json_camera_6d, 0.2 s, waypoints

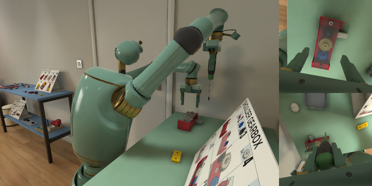R 341 -119 726, 2 98 22, -55 19 -81, 29. L 295 65 911, 1 97 22, 82 12 -56, 75. Base. Camera 399, -2 -98 -22
{"right": {"position": [0.341, -0.119, 0.726], "rotation": [0.836, 0.105, -0.539, -0.549, 0.192, -0.813], "gripper": 0.029}, "left": {"position": [0.295, 0.065, 0.911], "rotation": [0.570, -0.191, 0.799, 0.821, 0.117, -0.558], "gripper": 0.075}, "base": [0.000, 0.000, 0.000]}

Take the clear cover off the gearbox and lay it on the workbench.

{"right": {"position": [0.341, -0.119, 0.726], "rotation": [0.836, 0.106, -0.539, -0.549, 0.192, -0.814], "gripper": 0.020}, "left": {"position": [0.280, 0.108, 0.893], "rotation": [0.564, -0.197, 0.802, 0.825, 0.112, -0.553], "gripper": 0.075}, "base": [0.000, 0.000, 0.000]}
